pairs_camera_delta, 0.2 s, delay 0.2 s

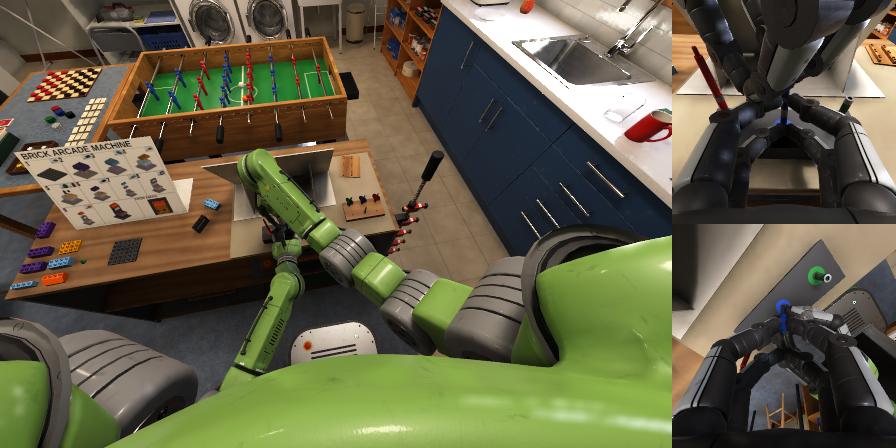R -190 -11 767, 0 50 87, 85 45 -26, 1, tips 19 -9 147, 18 9 147, -18 5 146, -18 -6 146. L -180 15 817, -18 -64 75, 98 -16 10, 3, tips 19 10 146, 18 -9 146, -18 -5 146, -18 8 146. Base. Camera 1549, 0 -49 -87

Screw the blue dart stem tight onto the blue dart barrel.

R: position x=-8 y=-12 z=+7 rotation rx=-0.2 ry=+28.3 rz=+49.5 grip=-1 thumb thumb_x=+0 thumb_y=+9 thumb_z=-4 index index_x=+0 index_y=-12 index_z=-6 middle middle_x=+0 middle_y=-10 middle_z=-5 ring ring_x=+0 ring_y=+11 ring_z=-5 | L: position x=+0 y=+0 z=+0 grip=-3 thumb thumb_x=+0 thumb_y=-4 thumb_z=-2 index index_x=+0 index_y=+6 index_z=-2 middle middle_x=+0 middle_y=+6 middle_z=-3 ring ring_x=+0 ring_y=-6 ring_z=-2 | base forward=+0 left=+0 turn_left=+0.0
